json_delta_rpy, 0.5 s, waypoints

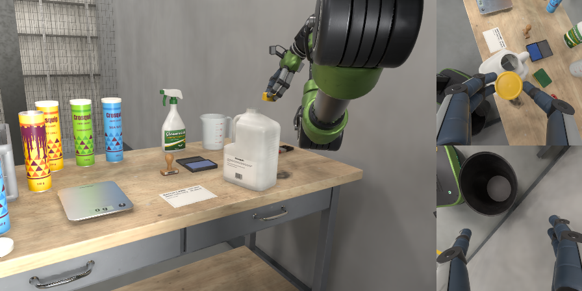R 600 -221 745, 0 0 -100, 100 0 0, 126, tips 0 -75 146, 12 74 147, -12 74 147. L 669 377 1184, -17 47 -87, 94 35 0, 40, tips 0 29 145, 12 -28 146, -12 -29 146. Camera -436 300 1318, 94 21 -27, 22 -97 3

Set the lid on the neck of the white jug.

{"right": {"position": {"x": -0.2, "y": 0.5, "z": 0.5}}, "left": {"position": {"x": -16.3, "y": 42.4, "z": -8.8}, "rotation": {"roll": 5.3, "pitch": 2.2, "yaw": 0.1}, "grip": 0.21, "thumb": {"thumb_x": 0.0, "thumb_y": -8.8, "thumb_z": -2.0}, "index": {"index_x": 0.0, "index_y": 6.0, "index_z": -1.2}, "middle": {"middle_x": 0.0, "middle_y": 7.7, "middle_z": -1.7}}}
